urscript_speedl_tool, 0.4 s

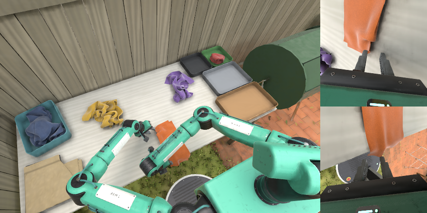R 68 1025 243, 51 83 25, 74 -56 37, 31. L -38 1025 458, 50 83 25, -74 56 -37, 31. Base. Camera 1067, 2 85 53, 100 -2 0

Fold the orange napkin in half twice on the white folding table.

speedl(in_tool([-0.001, 0.012, -0.056, 0.33, 0.01, 0.01]), a=5) # right
rq_move(171) # right
speedl(in_tool([0.002, -0.015, -0.052, -0.30, 0.00, 0.02]), a=5) # left
rq_move(172) # left
set_base([0.000, 0.000, 0.000])
